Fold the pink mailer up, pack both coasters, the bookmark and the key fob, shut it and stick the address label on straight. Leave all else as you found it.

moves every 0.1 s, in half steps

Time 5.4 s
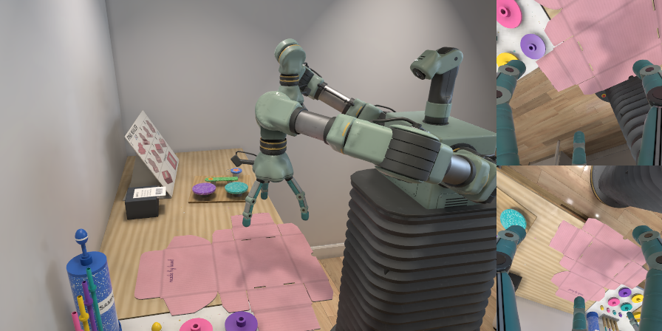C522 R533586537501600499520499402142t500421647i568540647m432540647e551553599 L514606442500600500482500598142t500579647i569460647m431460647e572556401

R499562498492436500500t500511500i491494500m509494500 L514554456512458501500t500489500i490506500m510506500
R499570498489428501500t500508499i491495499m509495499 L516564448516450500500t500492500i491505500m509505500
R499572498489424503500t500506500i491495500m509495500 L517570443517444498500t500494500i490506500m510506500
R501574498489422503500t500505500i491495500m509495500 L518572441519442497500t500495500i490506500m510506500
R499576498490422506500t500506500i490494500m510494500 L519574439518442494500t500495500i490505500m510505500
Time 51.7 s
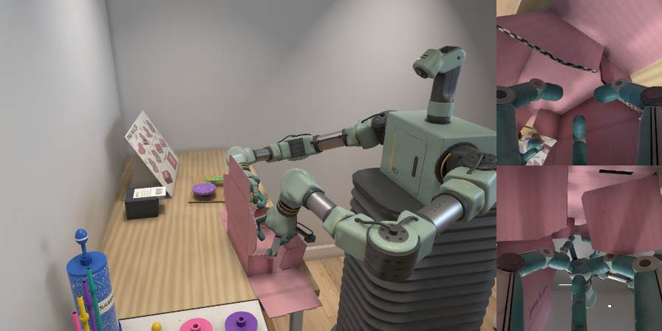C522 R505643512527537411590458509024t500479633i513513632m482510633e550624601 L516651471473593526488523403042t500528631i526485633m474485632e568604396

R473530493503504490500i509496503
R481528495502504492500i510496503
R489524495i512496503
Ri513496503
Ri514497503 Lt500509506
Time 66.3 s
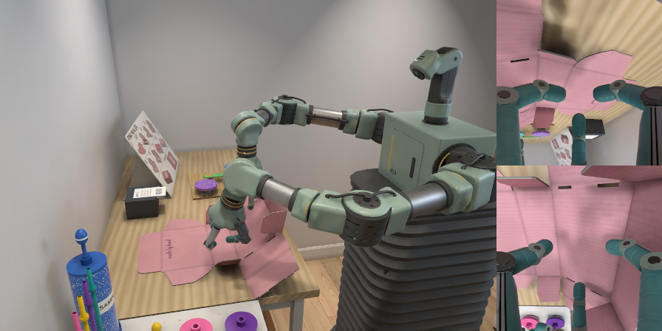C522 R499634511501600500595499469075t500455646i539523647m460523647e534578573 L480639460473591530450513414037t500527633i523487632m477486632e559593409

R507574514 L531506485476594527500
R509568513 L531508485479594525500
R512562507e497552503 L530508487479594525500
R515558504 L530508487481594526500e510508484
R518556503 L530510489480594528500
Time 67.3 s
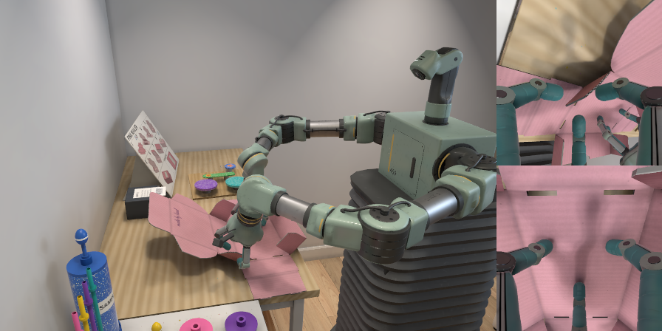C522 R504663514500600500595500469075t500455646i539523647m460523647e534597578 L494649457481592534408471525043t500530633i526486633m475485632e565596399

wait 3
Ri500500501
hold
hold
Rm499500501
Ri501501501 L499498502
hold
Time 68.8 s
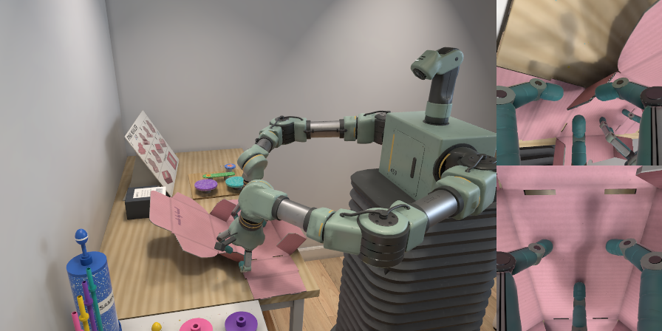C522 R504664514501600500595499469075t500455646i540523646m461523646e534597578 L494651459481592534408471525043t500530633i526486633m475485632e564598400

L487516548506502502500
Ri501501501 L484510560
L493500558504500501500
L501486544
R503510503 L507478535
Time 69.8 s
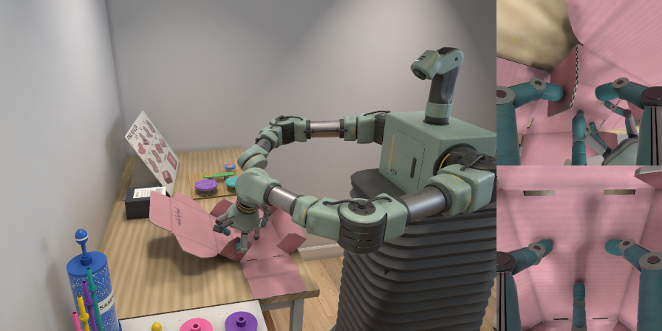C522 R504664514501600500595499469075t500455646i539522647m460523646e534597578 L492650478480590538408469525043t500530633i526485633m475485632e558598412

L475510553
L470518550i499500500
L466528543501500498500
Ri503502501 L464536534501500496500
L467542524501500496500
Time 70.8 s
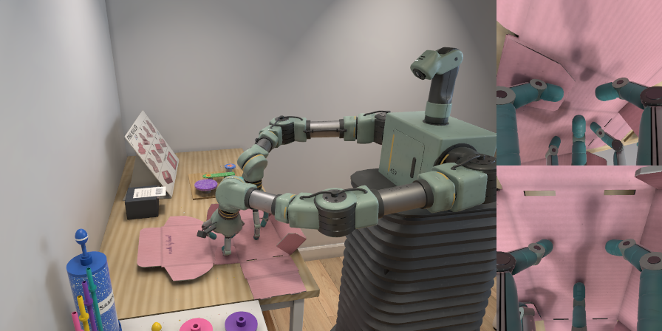C522 R504664514501600500595499469075t500455646i539523646m460523646e534597578 L481661492485591539407473526043t500530633i525485632m475485632e551603434

L544436466498498506500
Ri504502501m499499501 L559434452498498508500i501500501
L570434440497498503500i501500500
L576430433494500500500
L574434416492502490500
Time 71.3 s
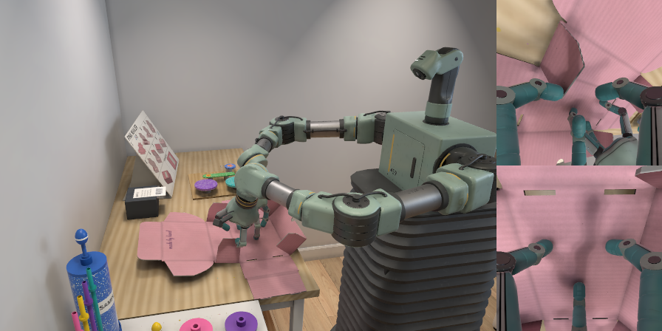C522 R504664514501600500595499469075t500455646i539523646m461523647e534597578 L493647481480591536408470525043t500530633i526485633m475485632e557596413

Ri504503501 L571446399490504483500
L568472384490502477500
R501510502502500501500 L571496380487502478500
L574526385488502484500
L572546395488502491500
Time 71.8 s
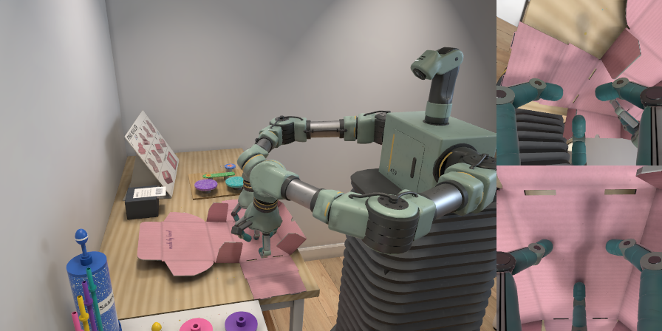C522 R504664514501600500595499469075t500455646i540523646m461523647e534597578 L509643457493596529405484528043t500530633i526485632m475485632e568588395

R503510503m498499501 L562562417489502495500
L547566440491500495500
Ri504503501m497499501 L533568461490500497500
L521562475492500498500
L512542487
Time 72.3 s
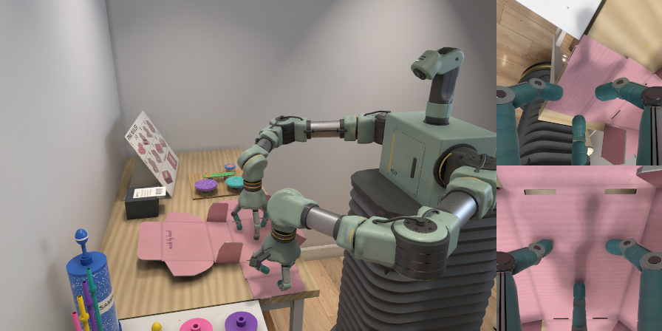C522 R504664514501600500595499469075t500455646i540523646m461523647e534597578 L519657443495598522405489530043t500530633i526485632m475485632e576594386

L505520495
hold
hold
hold
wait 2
Rm496500500 L497510510t500505503i505497505m494497505
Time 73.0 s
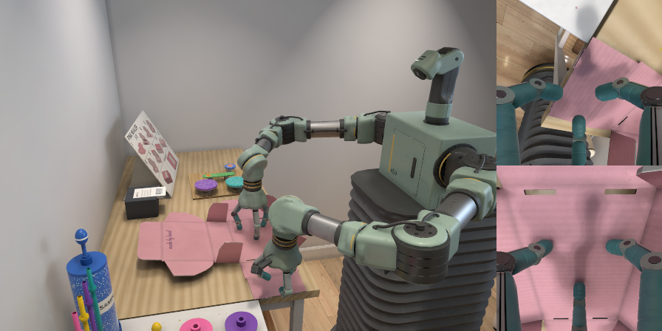C522 R504664514501600500595499469075t500455646i540523646m461523647e534597578 L520660442496598521405489530043t500530633i526485633m475485632e576596385

L496522515i505497504
L496532515
L497530510
L499520510
Rm496499501 L498508514
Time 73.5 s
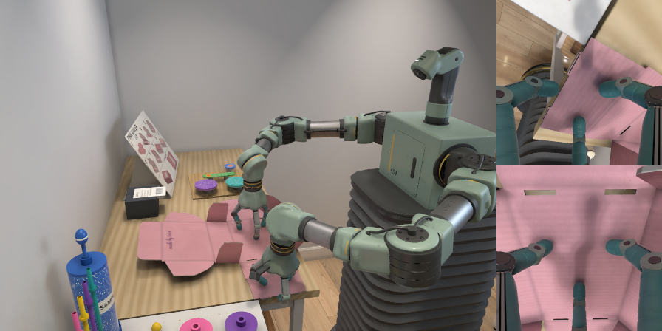C522 R504664514501600500595499469075t500455646i539523646m461523646e534597577 L519666445496598521405490530054t500534636i531483636m469482637e575599387

L495498519
L494492521
L497484518
L499478512504500501500i497502500
L501472511i494503500
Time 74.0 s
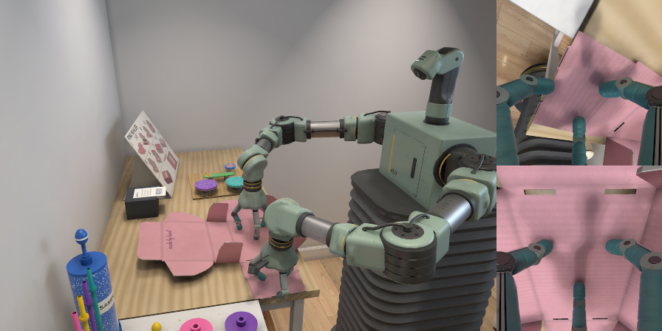C522 R504664514501600500595499469075t500455646i540523646m461523646e534597577 L518664447496598521405489530058t500535636i536480638m469482637e573598389

L502470509506500502500t500501501i493504499
Ri505503502m496500502 L501466513506500502500i492505498
Rm495500502 L500464516506500502500i490505498
L498460522506500500500i489506497
L497460526508500500500i487507496
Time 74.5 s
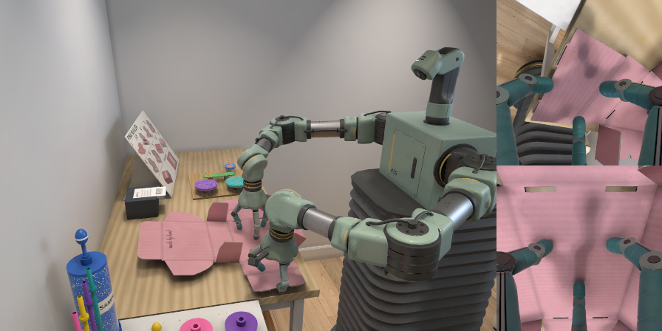C522 R504663514501600500595499469075t500455646i542522647m462522647e534597578 L518657449495597525405487529057t500535637i534481638m469482637e574596388

R503510503i503504501 L496464530i486507496
Ri502504500 L497470526506500502500i498501499
Rm494501500 L497480518i504498501
L500488508
Ri502503500 Li504498501
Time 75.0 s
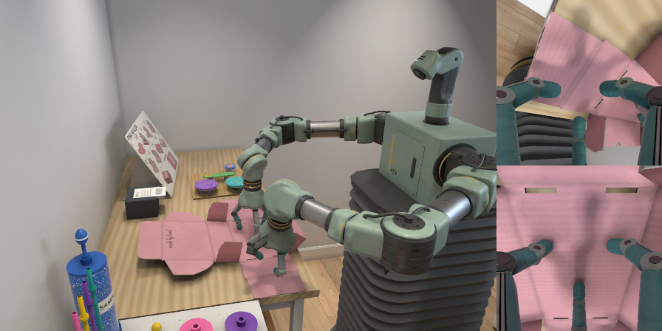C522 R504663514501600500595499469076t500455646i541523647m461523647e534597578 L517652454494596528405486528054t500536637i529483636m469482637e572594390

hold
Ri501503501
L500498500501496498500t500497498i497502496m504502495
L498494501502476492500t500494495i496502496
L495488505502452486500t500495496i496502497m504503496
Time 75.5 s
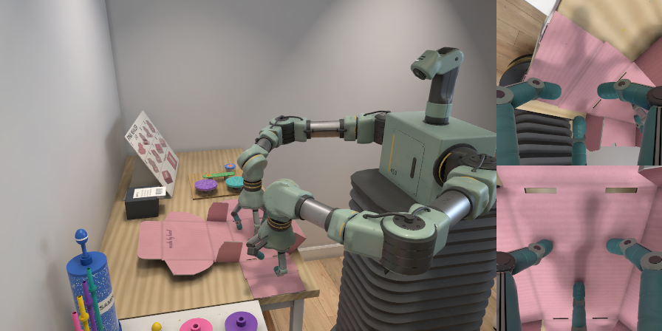C522 R504664514501600500595499469076t500455646i541523647m460522646e534597578 L517652454494596529403488521047t500531634i527484633m473484633e572594390

L492486506503434480500t500498498
Ri500503501 L492484506504424478500m501501500
L490484506504422478500t500501501i498501499m502501499
Rm495501501 L492484506502420476500t500497500i492505496m508504497
L492484506502420476500t500501500i498502499m502501499
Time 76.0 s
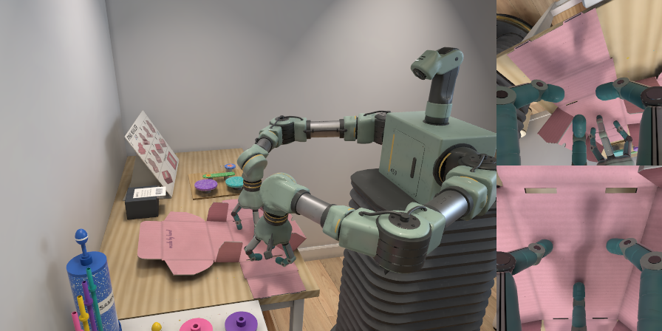C522 R504664514501600500595499469076t500455646i541523647m460522646e534597578 L515649455494596528405503469041t500530633i524486632m476486631e570595392

Rm495502501 L492484506502420476500t500496497i494504497m506503497
L490484506504420478500t500500499i504497502m496498502
Ri499503500 L490484506504420478500i504497502
L490484506504420478500
L493484504502420478500t500501501
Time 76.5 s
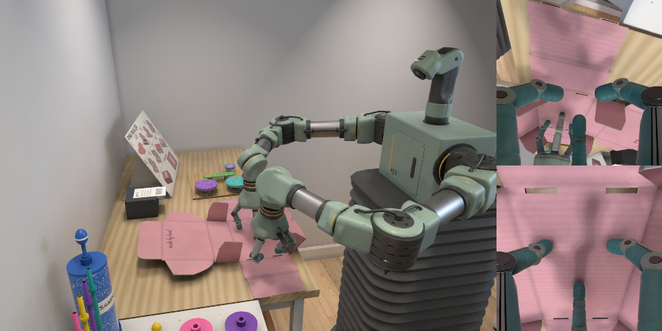C522 R504664514501600500595499469076t500455646i541523646m460523646e534597578 L512645456494596527448520417042t500529632i525485632m475486632e568595394

L492484506502420478500
L492484506502420478500
Ri498503501 L485484510501424480500
L475484514497436487500
L458486524487484503500
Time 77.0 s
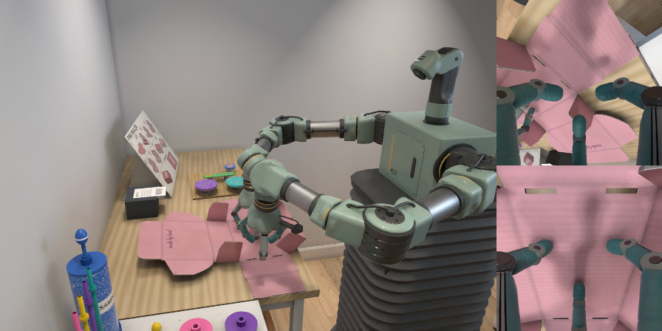C522 R504664515501600500595499469076t500455646i540523647m460523647e534597578 L508642458494597523502524403043t500530633i525485632m474485632e565595398

L441490534475538516500
L431494540467576522500
L429494541465590524500
L429496539463592521500
Ri498502501 L432502536464588517500
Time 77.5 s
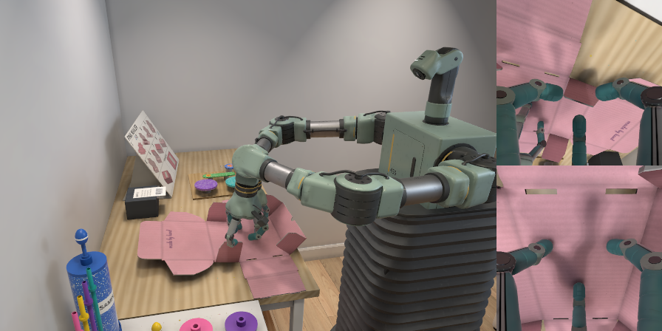C522 R504664515501600500595499469076t500455646i540523647m460523647e534597578 L493642466487599505447497415043t500530633i525485632m474485632e556585416

L444526531470568511500
L458550524480544507500
Ri498502500m496502501 L477564517489522503500
L489566510
Rm497502501 L497564503499502502500
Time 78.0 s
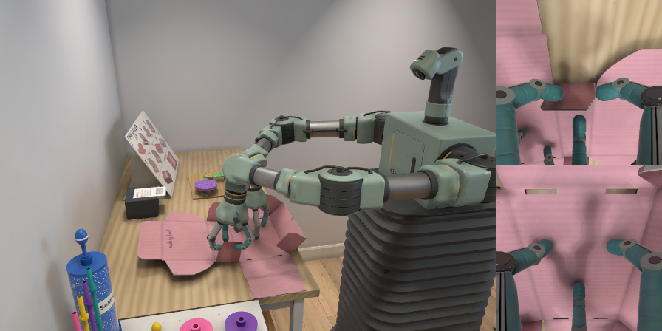C522 R504664515501600500595499469076t500455646i540524647m460523647e534597578 L485653471484599496426485434043t500530633i525485632m474485632e551588430

L502558499
Rm497501501 L503538497
hold
Ri497501501 L502502499
hold
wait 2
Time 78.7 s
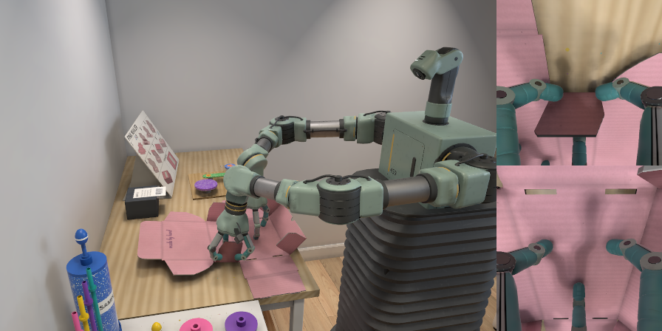C522 R504664515501600500595499469076t500455646i540523647m460523647e534597578 L485660470483598497427485434043t500530633i525485632m474485632e551594430

Rm498501500
L503500497
hold
Rm498501501
Ri497501500m499501501
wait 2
Lt500494500i496503500m504502500
hold
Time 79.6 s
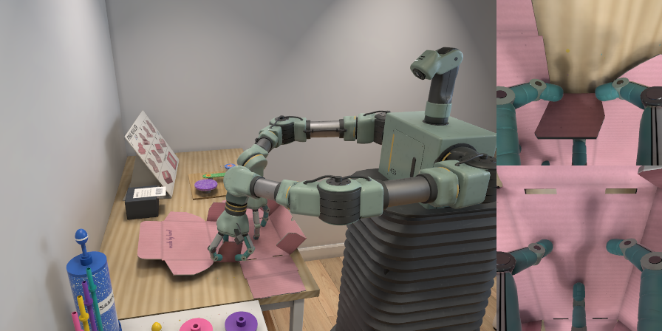C522 R504664515501600500595499469076t500455646i540523646m460523646e534597578 L485660470483598497427485434043t500530633i525485632m474485632e551594430

Lt500494500i496503500m504502500
Li496502500m504502500
Lt500497500i496502500m504502500
Rm499502501 Li496502500m504502500
Ri496500500 Lt500497500i496502500m504503500
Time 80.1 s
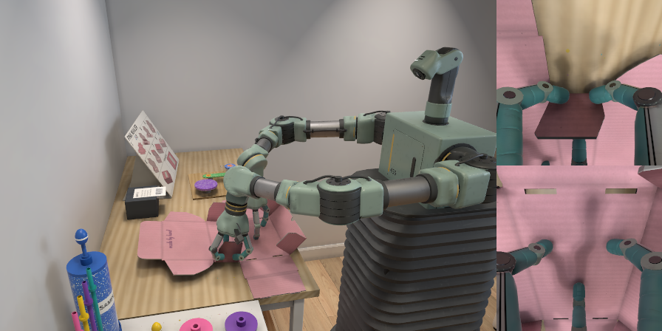C522 R504664515501600500595499469076t500455646i540523646m460523646e534597578 L485660470483598497427485434027t500522633i519489633m481489632e551594430

Rm500502501 Lt500497500i496502500m504503500
Lt500496500i496502500m504503500
Ri496500501 Lt500496500i496502500m504502500
Lt500496500i496503500m504502500
Lt500496500i496503500m504502500
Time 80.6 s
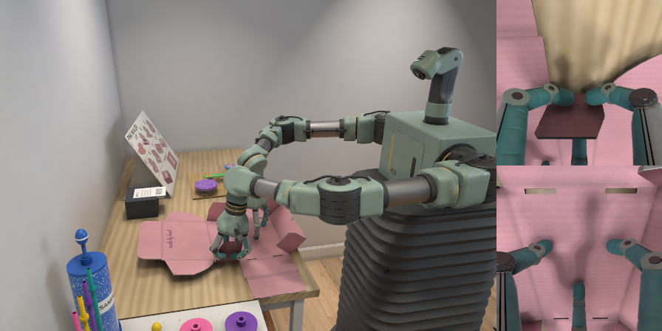C522 R504664515501600500595499469076t500455646i540523647m460523647e534597578 L485660470483598497427485434015t500516633i513492633m487493633e551594430

Lt500496500i496503500m504502500
Lt500495500i495502500m504502500
Lt500495500i495502500m505502500
Lt500495500i495502500m501500500
Lt500495499i495503499m500500499
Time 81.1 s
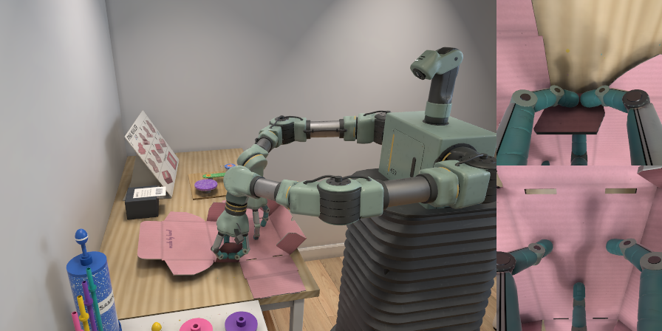C522 R504664515501600500595499469076t500455646i540523647m460523647e534597578 L485660470483598497427485434004t500510633i508496634m490494634e551594430

Lt500494499
R502496499 Lt500494495i491505492m511506493
R502470499i495500500m500501501 Lt500488489i483510483m519511484
R504450493m501501501 L502490499t500483484i478513475m525514476
R507440483i501499500 L505474497m524514477
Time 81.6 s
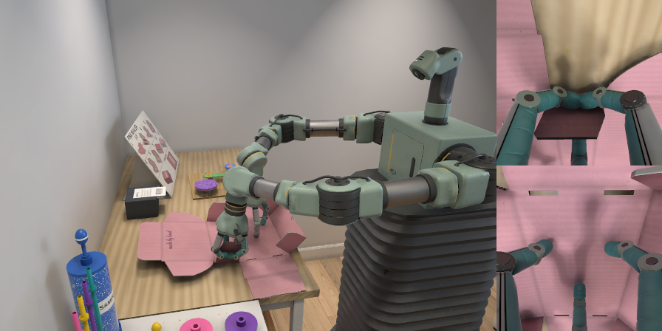C522 R504660514501600500595499469074t500455646i536523647m460524647e534595578 L485660470483599497427485434000t500507632i506498632m490494633e551594430

R510454472i503500499m501499499 L507466488t500484486
R512472462i504500500m500499499 L512472472
R512488456 L513484460
R513500452 L515494452
R511510458 L513498452
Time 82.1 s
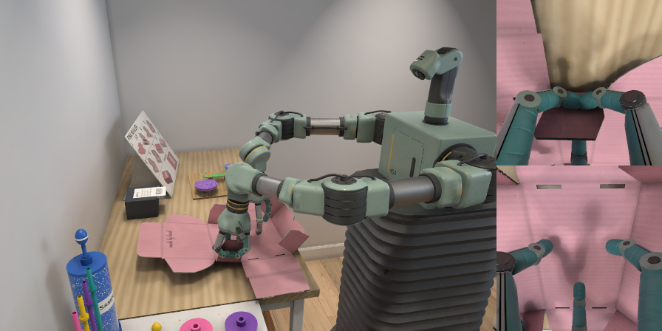C522 R506654506501600500595499469075t500455646i539523647m461523647e533591571 L487656464483598497427485434000t500507632i505498632m490494633e553591424

R509522465 L512502454
R508522477 L511510466e508518477
R506516487 L510522480
L506524491
L502516499
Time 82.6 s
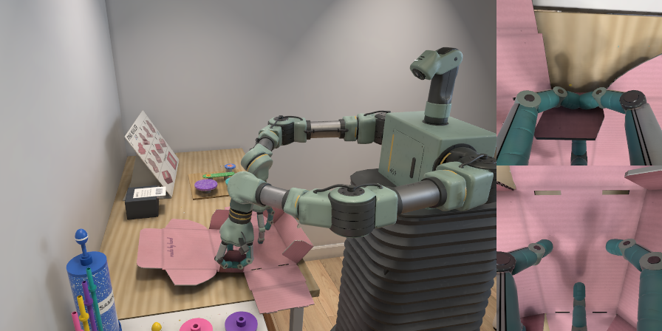C522 R507658501501600501595499469075t500455646i540523647m460523647e532594567 L488658457483598497427485434000t500507632i505498632m490494633e555593418

hold
hold
hold
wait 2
L503496503
hold
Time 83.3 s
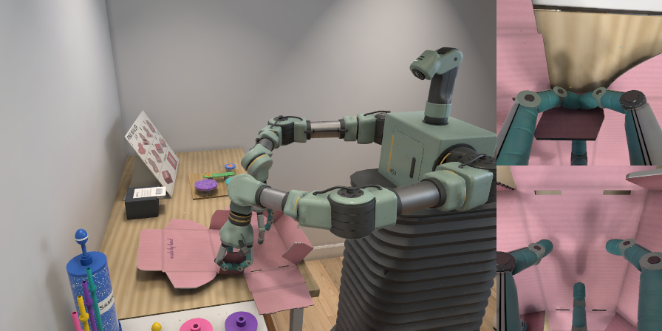C522 R507659501501600500595499469075t500455646i540523647m460523647e532594567 L488660457483598497427485434000t500507632i505498632m490494633e555594418

hold
hold
R504510501 L504498501t500488490i483509484m519511484
R506522502500502500500 Lt500496497i494503495m507504495
R508530502 Lt500501500i501500500m499500500
R506526502 L502494501t500502500i502499500m498499500
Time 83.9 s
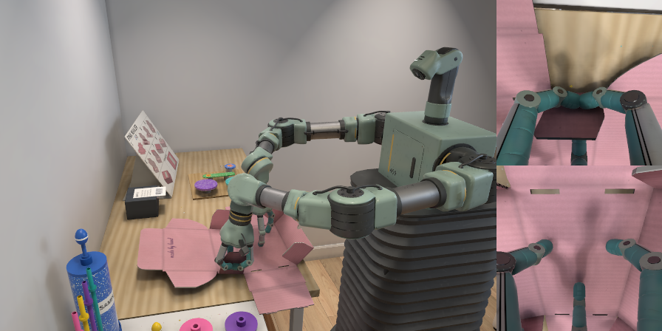C522 R507662501501600501595499468075t500455646i540523647m460523647e532596567 L488660458483598497427485434001t500507632i506497633m490494633e555594418

R504522501 L502470501t500503500i503498500m497498500
R502520501 L502444501t500504500i503498500m497498500
L502420499t500512502i511493500m490494500
Ri499500500 L500416500504494501500t500519500i517489500m484491500
L486432505515472504500i515491500m488493500
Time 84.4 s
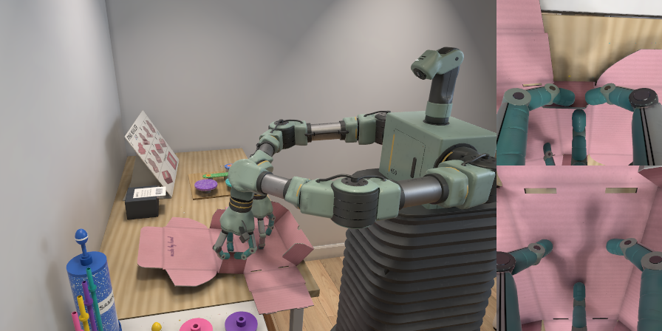C522 R507664501501600500595499468076t500454646i540523646m461523646e533598567 L489648458482598497427485433025t500520634i516491633m480488633e555587417

L474456514527448507500m494497500
Ri499500501m499500501 L464476517537430508500
L459486520544424508500
Ri498500501 L459490522547422504500
Rt500499501 L459492522549422503500
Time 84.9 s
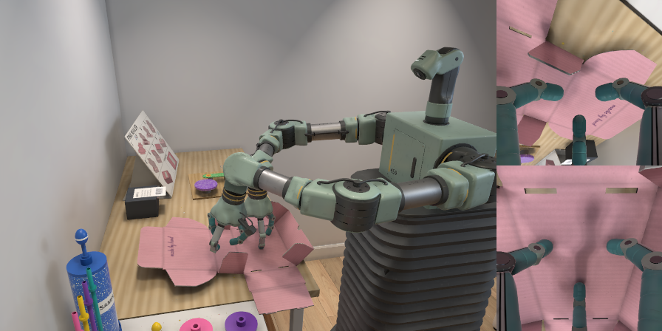C522 R507664501501600500595499468076t500455646i540523646m461523646e533598567 L481642462475596513468505405043t500530632i526485633m474485633e555590417

Rm499499502 L461500523548426498500
Ri498499502 L464514519544434497500
Rm498499502 L474534512532456498500
L486548505516478502500
Ri498500501 L496538499
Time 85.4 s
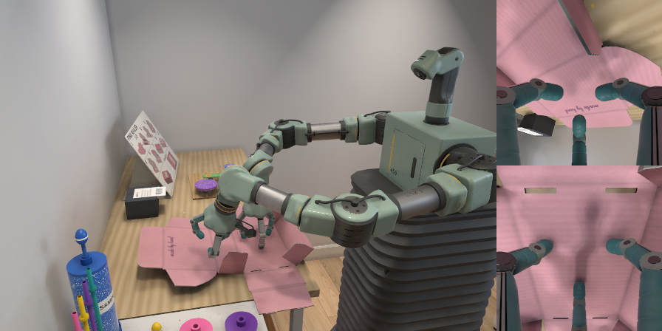C522 R507663501501600500595499468075t500454647i540523647m461523647e533598567 L474645466468591527509532406043t500530632i526485633m474485633e555600418

Rt500499500m498500501
L500502500
Ri497500501
Rm497500501
L502500501
Ri497500500
Rm497500500
Rt500499499 L500500500
hold
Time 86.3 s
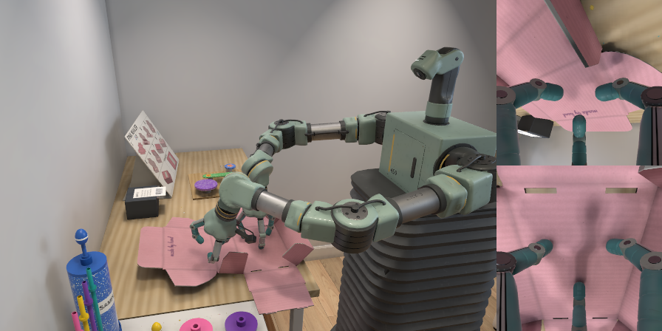C522 R507664501501600500595499468075t500454647i540523646m461523646e533598567 L473649466466590528510533406043t500530632i526485633m474485633e556602418

hold
hold
R502516501t500500501i497500501 L508512502
L514524504
Rt500501501m497501502 L515530504499498502500
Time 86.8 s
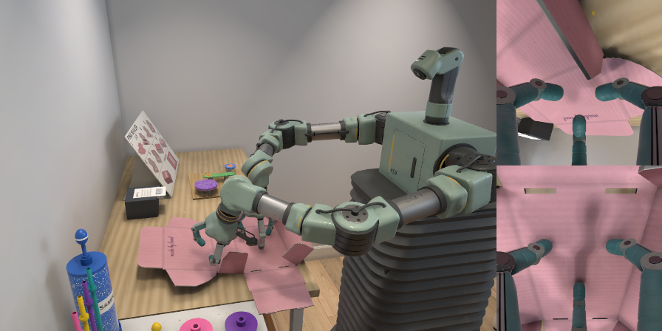C522 R507664501501600500595499468076t500454647i540523646m461523646e533598567 L474652466466590528510533406043t500530632i526485633m474485633e556604417

L515522504
L522510504500500500500
L529494506
L533480509501502496500
L532472511502502494500
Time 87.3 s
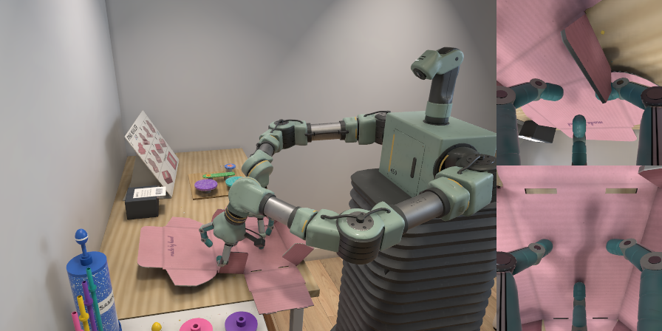C522 R507664501501600500595499468076t500454647i540523647m461523647e533598567 L479653467466590528510533406043t500530632i526485633m474485633e558606413

Ri496500501 L535470509
Rm496500501 L541470511500502494500
L550474513499506496500
L558476516497514497500
L564484515494522498500
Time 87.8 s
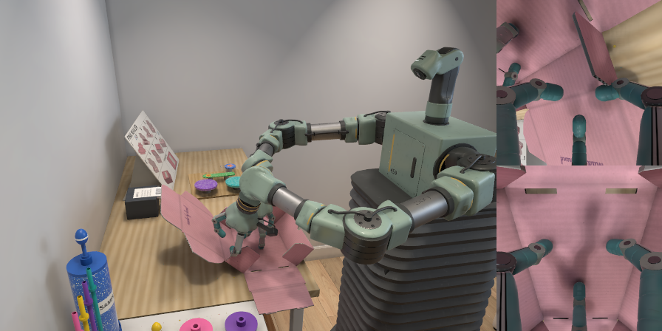C522 R507664501501600500595499468076t500454647i540523647m461523647e533598567 L490647470470591529506531405043t500530632i526485633m474485633e560603409

L569490514494530500500
Rt500500499i496499500 L569500512493532502500
L565508511493532502500
L560512510493528502500t500501501
L554516508496524501500
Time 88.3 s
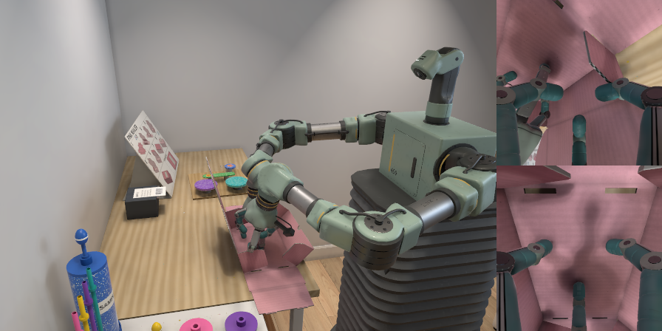C522 R508664501501600500595499468075t500454646i540523646m460522647e533598567 L504647473475592529483526405043t500530632i526485633m474485633e563602403

Rt500500501m496501501 L544520508
L535520507500508500500
L527520507
Ri496500501 L521516506
L515516504
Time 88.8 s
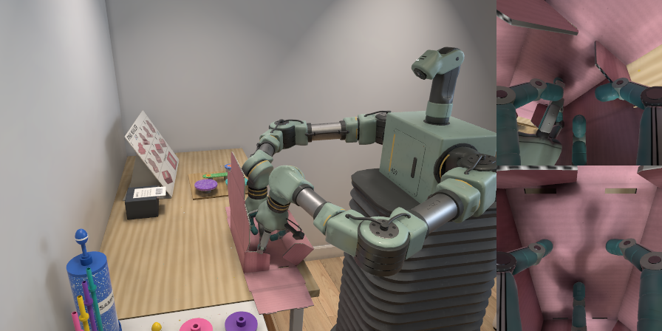C522 R508664501501600500595499468075t500454647i540523646m460523647e533598567 L511649474475592529477524406043t500529632i526485633m474485633e565603400

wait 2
Rm496501501
Lt500502502
L501512502
R502504499498500501500t500507494i492496493m506497494
R505476495490498499500t500511490i489494488m510494488 Lt500503503
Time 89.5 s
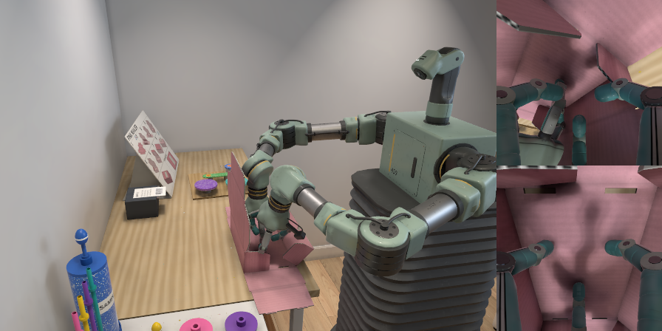C522 R508664501501600499595499468067t500459644i535520643m463521644e533598567 L511649474476593529477523405042t500528632i526485633m474485633e565603400

R509440496480496499500t500512487i489494487m513493487
R516402500468494496500t500511491i491495492m510494491
R521392514455492492500i491495496m510495496 Lt500504503
R524396533439492490500i491495499m509495499
R523410552429492487500t500503500i495497500m505498500 Lt500504503
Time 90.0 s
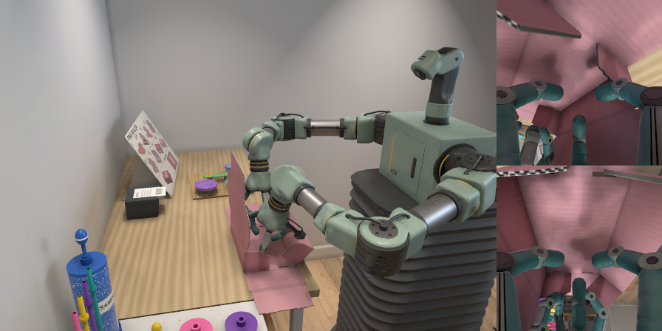C522 R512644503507595468596485476034t500472633i520512633m479512633e535596582 L511649474475593529477523405042t500529632i526485633m474485633e565603400

R521424560425494488500t500505500i496497500m504498500
R519440559422494489500t500506500 Lt500505503
R518456555420494489500t500505498i496498498m504498498 Lt500504502
R519472553422494489500t500510495i488493492m512493492 Lt500504502
R518488548426496490500t500500499i499499499m501499499
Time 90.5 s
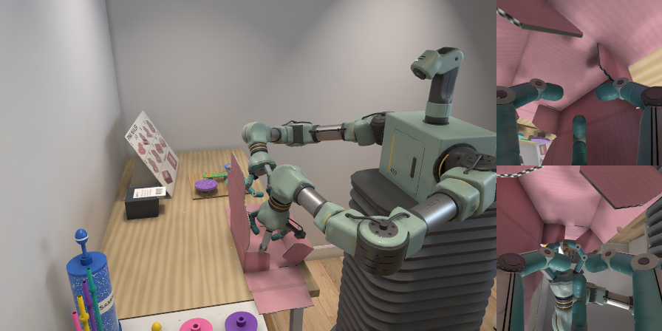C522 R516632514516560422595468495015t500482630i512507629m488507629e551612609 L511649475476593529477523405043t500530633i526485633m474485633e565603400

R518508542438498494500t500499502i503502502m497501502
R515530529456498494500t500497503
R512538516476498498500
R507528504i502501501
R504512499496500499500
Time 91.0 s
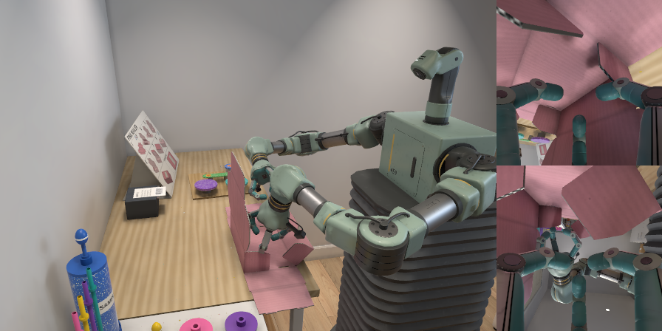C522 R519637519519538409594466505024t500479633i517510632m483510632e562625616 L511649475476593528477523405043t500530633i526485633m474485633e565603400

Lt500503502
hold
R501498498
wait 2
R499498496 Lt500503502
hold
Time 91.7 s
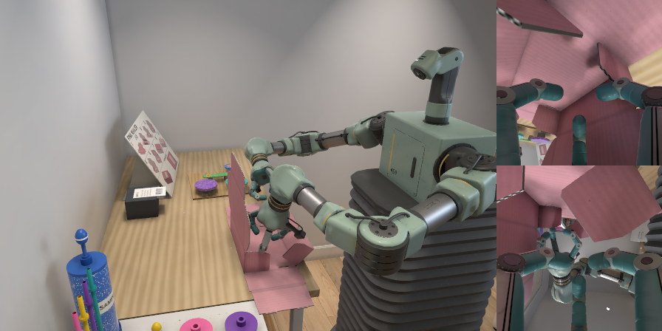C522 R519637519519537409594465505025t500479633i518510633m483510632e562625616 L511649475476593528478523405043t500530632i526485633m474485633e565603400

Lt500502502
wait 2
R500510500
R499520502
R498526501 Lt500502502
R496522499
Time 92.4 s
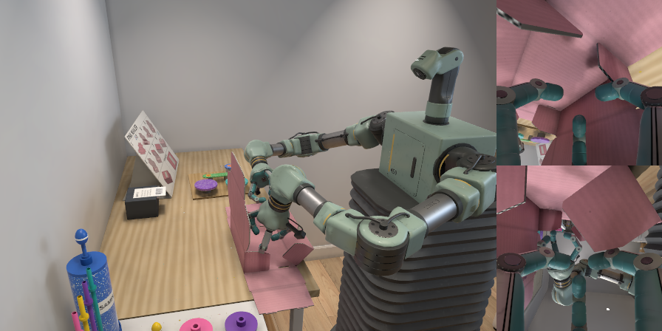C522 R518639519519537409594465505025t500479633i518510633m482510632e563626616 L511649475476593528478523405043t500530632i526485633m474485633e565603400

R491514495
R485508494
R477506492
R473506491 Lt500502502
R472508490501502498500i506498502
